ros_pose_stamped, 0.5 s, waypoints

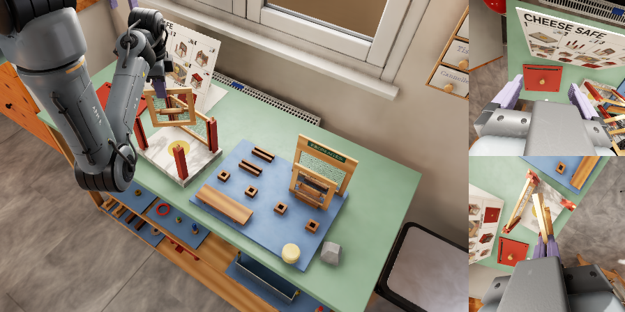R 335 -128 322, 0 -1 -100, -80 -61 0, 7. L 587 259 341, 0 0 -100, 0 -100 0, 94. Base. Camera -177 -714 978, 52 34 -79, 55 -84 0
right_pose: {position: {x: 0.3347, y: -0.1283, z: 0.3221}, orientation: {x: 0.896, y: -0.444, z: 0.001, w: 0.003}}
right_gripper: {position: 0.0070}
left_pose: {position: {x: 0.5871, y: 0.2586, z: 0.3408}, orientation: {x: -1.000, y: 0.000, z: 0.000, w: 0.000}}
left_gripper: {position: 0.0940}
base: {forward: 0.0000, left: 0.0000, turn_left: 0.000}

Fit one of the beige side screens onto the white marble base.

right_pose: {position: {x: 0.3421, y: -0.0646, z: 0.3241}, orientation: {x: 0.988, y: -0.153, z: 0.002, w: -0.001}}
right_gripper: {position: 0.0000}
base: {forward: 0.0001, left: 0.0002, turn_left: 0.000}
